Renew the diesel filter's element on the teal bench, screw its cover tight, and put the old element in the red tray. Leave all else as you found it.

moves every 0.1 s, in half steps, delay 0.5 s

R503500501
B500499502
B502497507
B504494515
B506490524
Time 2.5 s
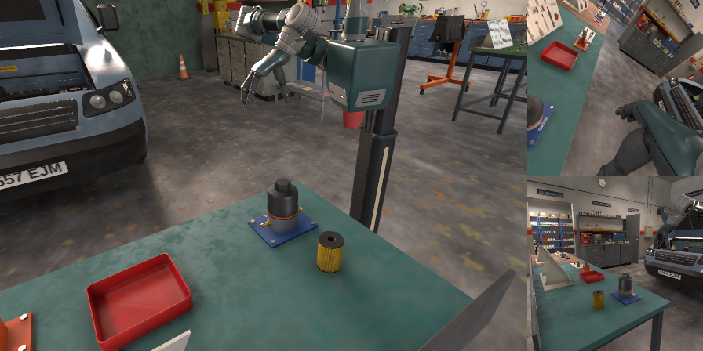C530 R503561463500600500403500475096t515488623i521606624m504606625r487607622l472604602e491517545

R500500500 B508487532
B510483539
B512481546
B514478553
B516476559
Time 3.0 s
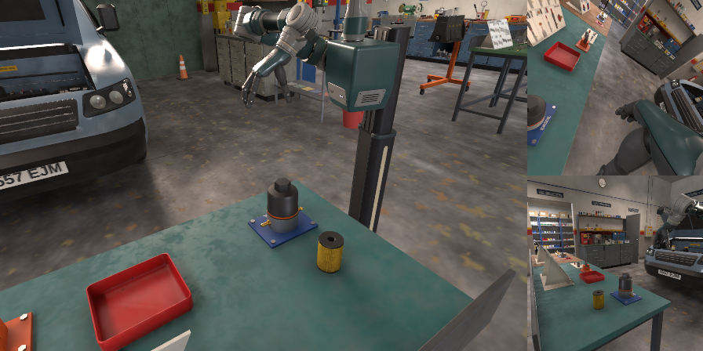C530 R504561462500600500404500473096t515488623i521606624m504606625r487607622l472604602e490517544

B518473565
B519471571
B520470576
B521468580
B523467583
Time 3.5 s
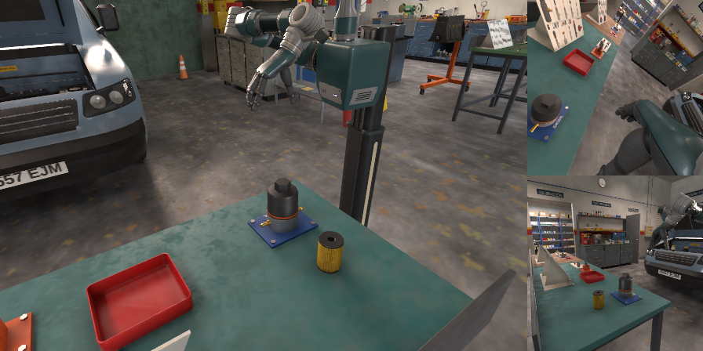C530 R508561457500600500409500458096t515488623i521606624m504606625r487607622l472604602e483518536

B524465586
B525465588
B525464590
B525464591
B525463591
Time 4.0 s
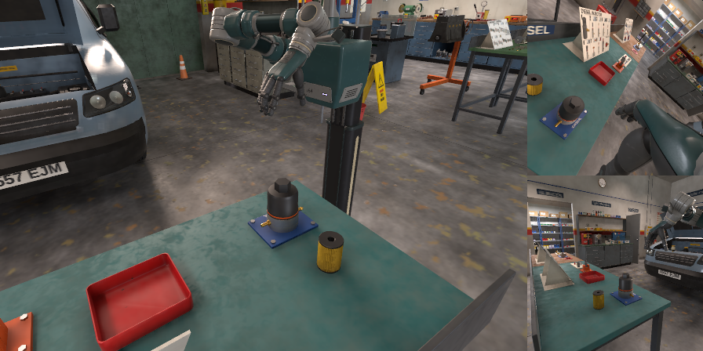C530 R517561450500600500423500436096t515488623i521606624m504606625r487607622l472604602e472518521

B525464591
B525464589
B524465587
B523466584
B522468581
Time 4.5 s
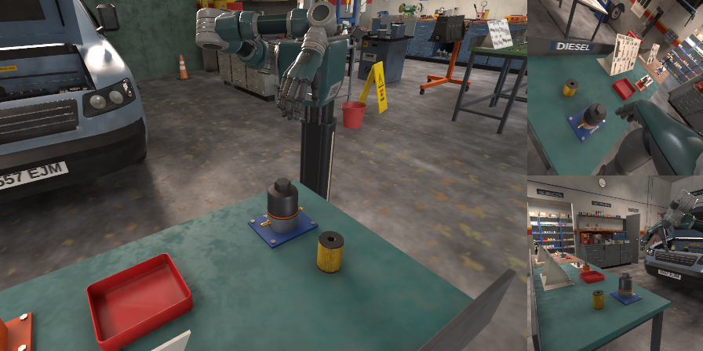C530 R529561444500600500446500416096t515488623i521606624m504606625r487607622l472604602e465518498

B521470577
B519471572
B518473567
B516475561
B514478555
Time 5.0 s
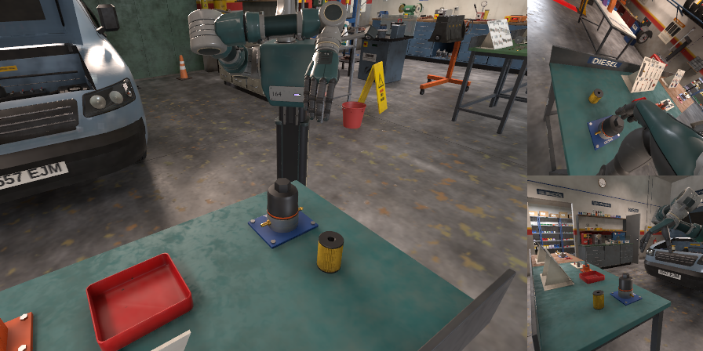C530 R542561443500600500474500403096t515488623i521606624m504606625r487607622l472604602e465517475

B512480548
B511483541
B509486533
B506490525
B504493517
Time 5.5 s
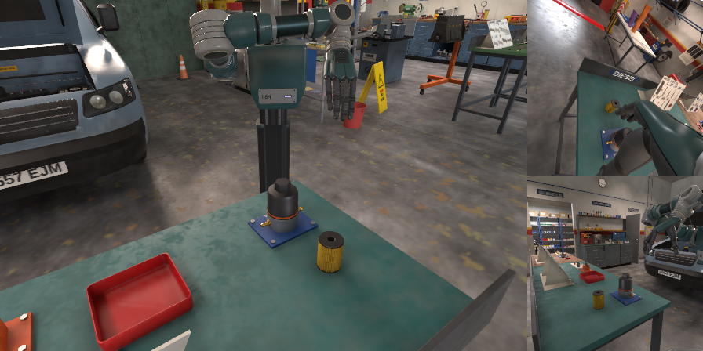C530 R552561444500600500498500400096t515488623i521606624m504606625r487607622l472604602e470517456

B502496510
hold
hold
hold
E492499
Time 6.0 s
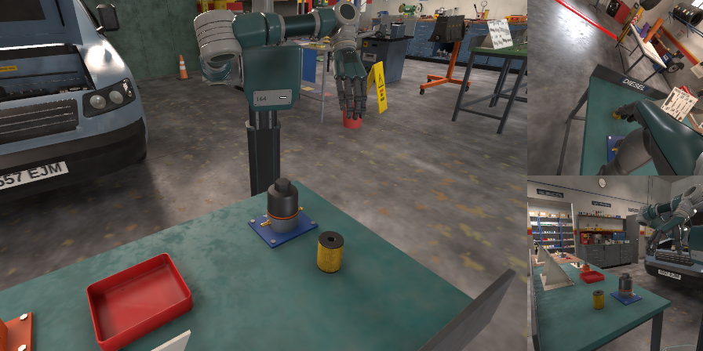C530 R557561446500600500510500401096t515488623i521606624m504606625r487607622l472604602e475517447

E471498
E438495
E402492
E373489
E357488
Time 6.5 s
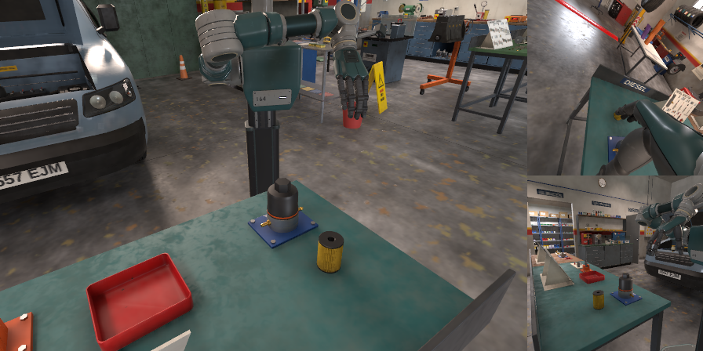C530 R558561446500600500511500401096t515488623i521606624m504606625r487607622l472604602e476517446

E355488
E369489
E397491
E434494
hold
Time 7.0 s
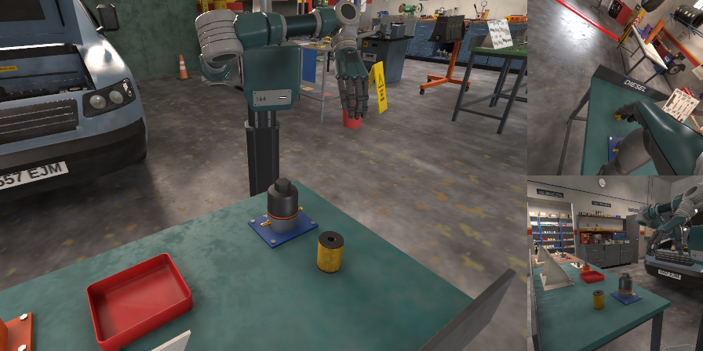C530 R558561446500600500511500401096t515488623i521606624m504606625r487607622l472604602e476517446

hold
hold
hold
hold
hold
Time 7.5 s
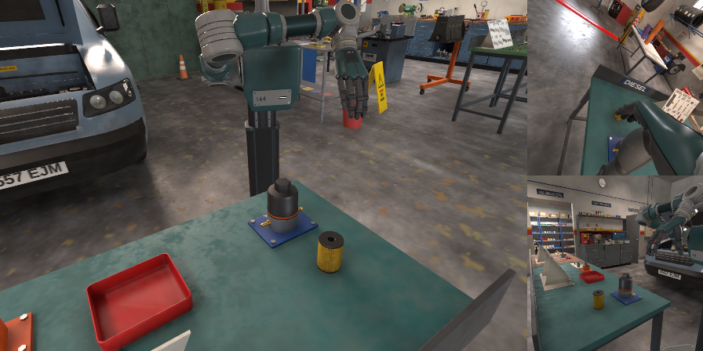C530 R558561446500600500511500401096t515488623i521606624m504606625r487607622l472604602e476517446

R496502501500504500500e496494503
R491504495500510500500e493486505
R480510489500518500500e489476508
R469514482498526500500e485470510
R462520477500532500500e484468512
R460522473500536500500e486470514
R458522472500538500500e488472514
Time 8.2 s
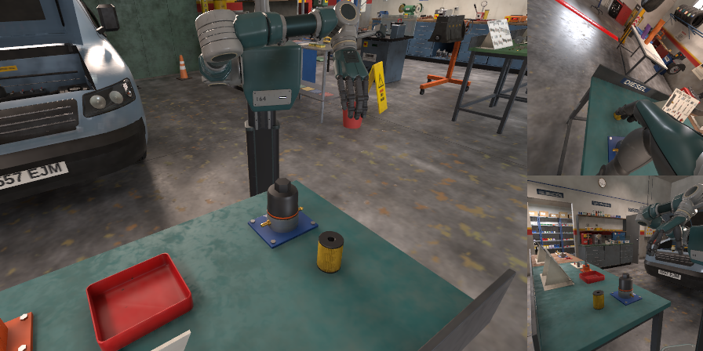C530 R558562446500600500510500401096t515488623i521606624m504606625r487607622l472604602e476517446

R458522472498540502500e491486505
R458522472500538502500e490500497
R458522472500538500500e489508493
R458524472500538500500e490500499
R458522474498538500500e495488507
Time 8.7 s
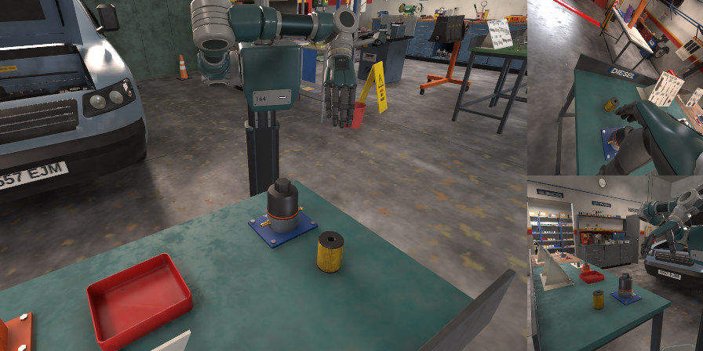C530 R550566441500600500488500401096t515488623i521606624m504606625r487607622l472604602e472510449

R460522473500538502500e495492505
R460522473500538502500
R464522477500532500500
R471518480498526500500
R482510488500518500500
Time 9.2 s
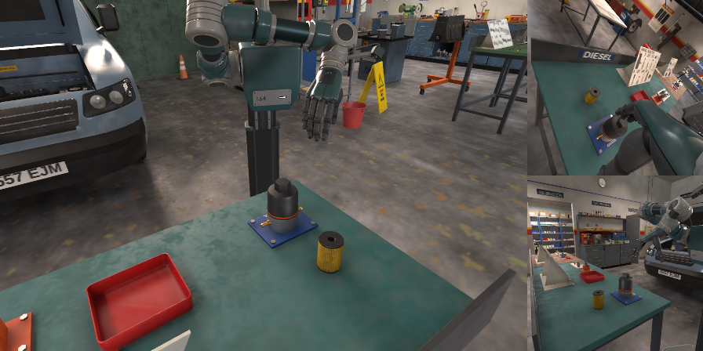C530 R539572433500600500455500410096t515488623i521606624m504606625r487607622l472604602e469509449

R489506493500512502500
hold
hold
hold
hold
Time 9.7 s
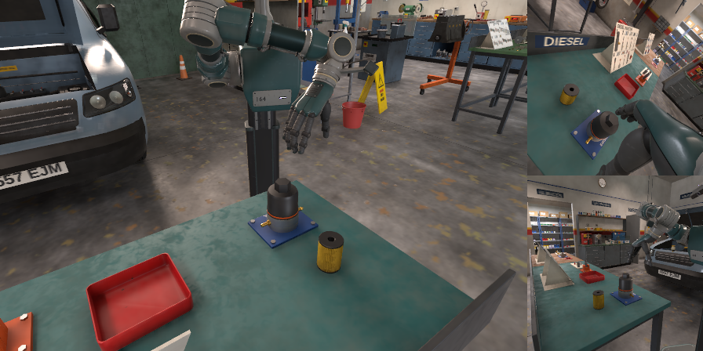C530 R530577426500600500431500427096t515488623i521606624m504606625r487607622l472604602e467509449

hold
R503500504
R505498505
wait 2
R500500502
hold
R498500502500502500500
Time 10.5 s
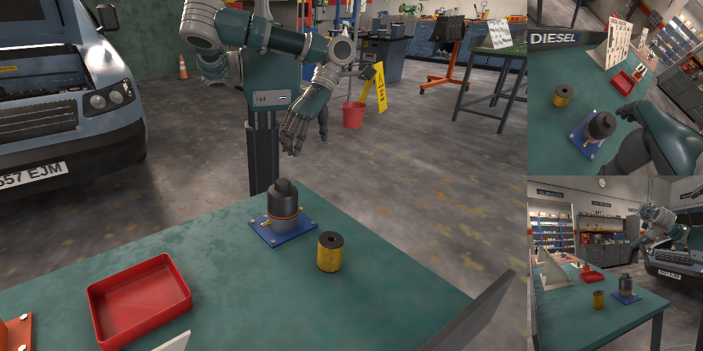C530 R528578425499600500428500431096t515488623i521606624m504606625r487607622l472604602e467510449

R498502500500506500500
R493504497500516500500
R489506492500526500500e506502499
R482508488500534500500e511490507
R480508485498538500500e513490506
R480510485498540500500e510502501
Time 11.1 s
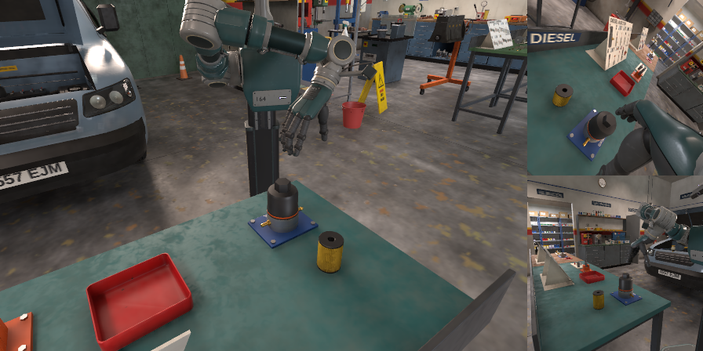C530 R528578426499600500427500432096t515488623i521606624m504606625r487607622l472604602e467510449

R478510485500542500500
R476510487500542500500
R476510487500542500500
R476510487500540500500
R476510487500540500500
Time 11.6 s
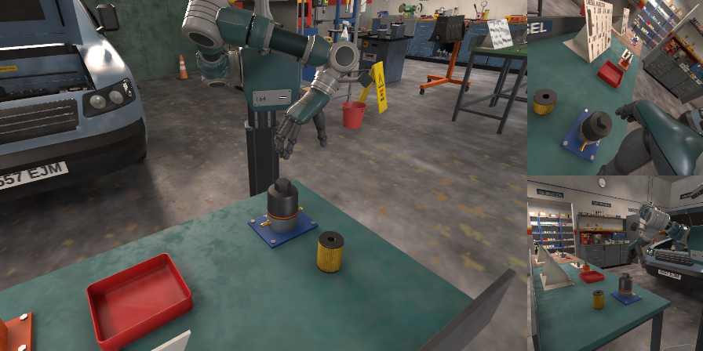C530 R524580422500600500412500453096t515488623i521606624m504606625r487607622l472604602e469509449

R476510487500542500500
R478512487500542500500
R478512485500540500500
R478510485500540502500
R478510487500538502500
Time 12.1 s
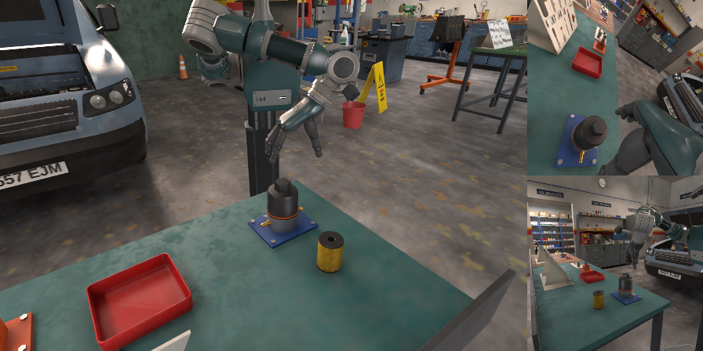C530 R518582418500600500401500487096t515488623i521606624m504606625r487607622l472604602e469512447

R482508490498534500500
R487506494498526500500
R491504495500516500500
R496502499500508500500
hold
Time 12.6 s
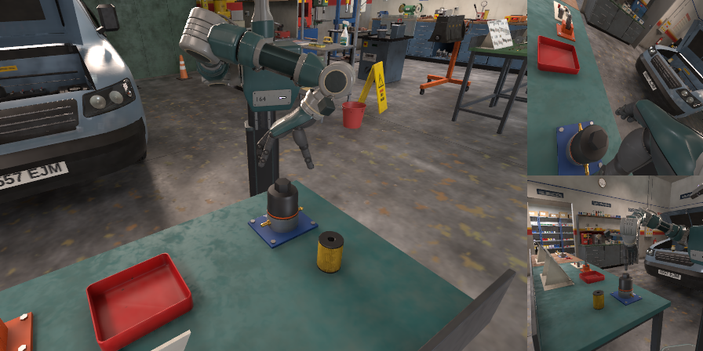C530 R512585414500600500403500523096t515488623i521606624m504606625r487607622l472604602e468517445

hold
R502498502500500500500
hold
hold
R503504504500504500500
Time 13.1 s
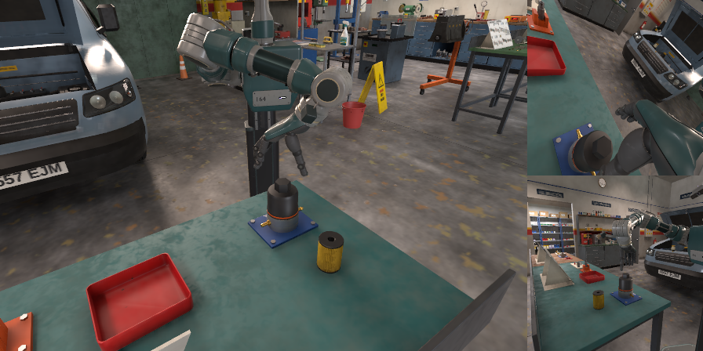C530 R509587412500600500408500539096t515488623i521606624m504606625r487607622l472604602e467520444

R505508505500510500500
R505518505500518500500
R507526507500524500500
R507536507500532500500
R507540507500536500500e509526493
R505546505500536500500
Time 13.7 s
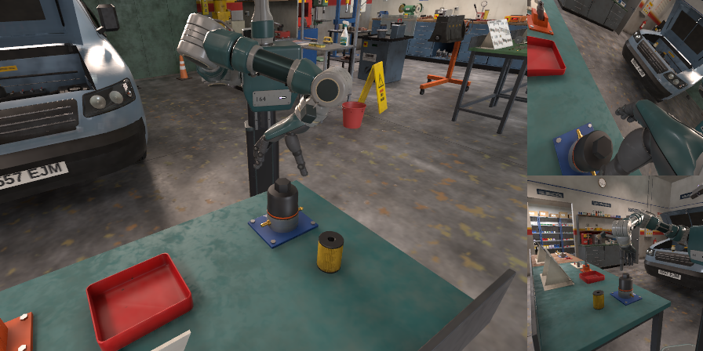C530 R509587412500600500408500539096t515488623i521606624m504606625r487607622l472604602e467520444

R505548505498534500500
R503546506500530500500
R501536504500526500500t500502501i500498501m500497500r500497500l500498501
R500524502500518500500t500504501i500495501m500495500r500495500l500497502
R501516504500510500500t500507501i500493501m500493500r500493500l500495503
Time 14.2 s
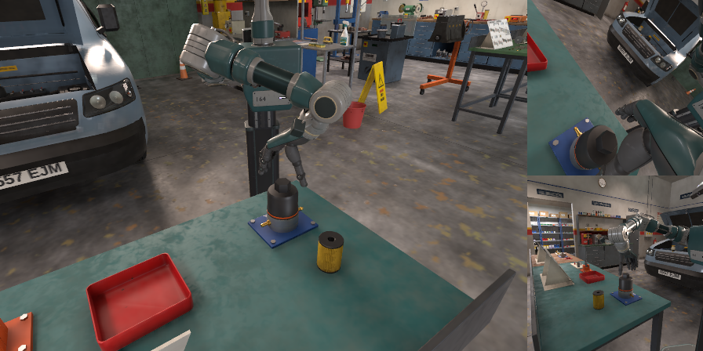C530 R510594413500600500419500559096t515488623i521606624m504606625r487607622l472604602e468525442

Rt500511501i500489500m500489500r500490500l500493504
Rt500513500i500488500m500488500r500488500l501491504
Rt500512500i500488500m500488500r500488500l501491504
Rt500503500i500499500m500494500r500495500l501491503
Rt500513501i500493501m500499500r500497500l500496501
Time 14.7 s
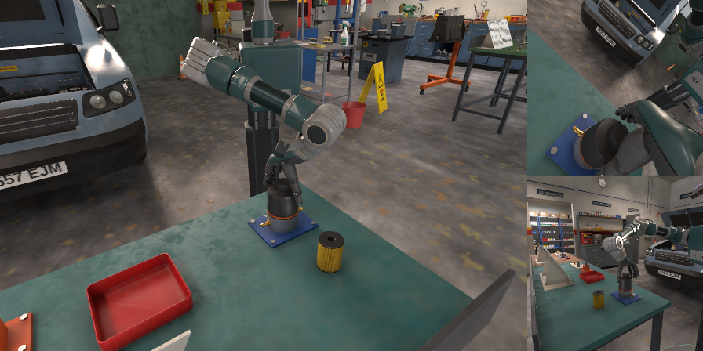C530 R511604414499600500436500577096t515490624i521603625m504604625r488604622l472603603e468532440

R502498502498496500500t501528500i499486501m500496500
R502498502498478500500t502540496i499479499m500492499
R501498504500454500500m500490499
R501500504500422500500t500538495i500477499m501489499r500498500l500499500
R498500502500396500500t497537495
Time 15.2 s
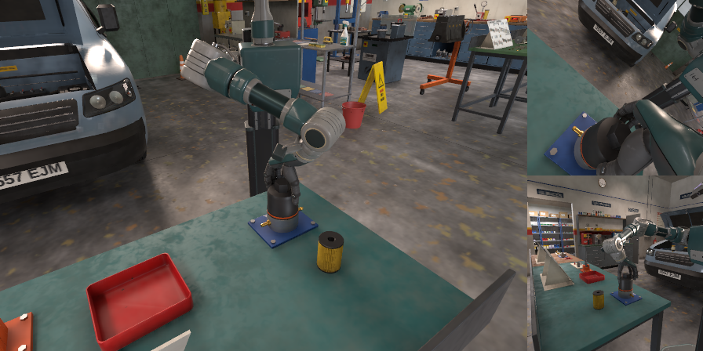C530 R511605414500600500437499578076t515500624i521592625m504591625r488589622l473591609e468532440

R500500502500380500500t496537495i501476499e499460510
R500500502500378502500t496537495
R500500502500378502500
R500500502500380502500e446476506
R498500502500380500500e426488504
